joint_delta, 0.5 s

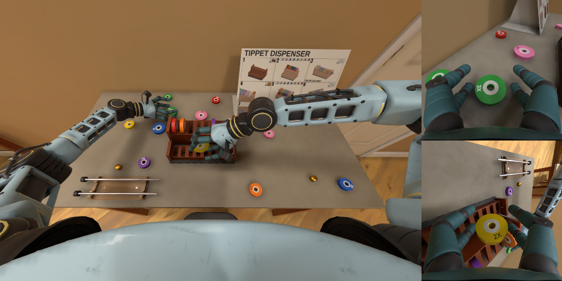R joints 102 43 -115 126 106 -29 -15, 347 33 126, -5 71 -71, 13 71 69, 54, tips 19 -35 131, 19 35 131, -19 36 131, -19 -36 131. L joints 47 46 -60 65 136 -44 3, 623 198 34, 45 -79 -41, -87 -50 0, 70, tips 19 43 131, 19 -43 131, -19 -43 131, -19 43 131. Torso joints 705. Base. Head 0 58. Camera 123 1 540, 53 0 -85, 0 -100 0

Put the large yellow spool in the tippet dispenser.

R513449551446502400328501t500500501i500500500m500492500r500509499 L500500500500500500500501t500500500i500500500m500500500r500501500 B500500500
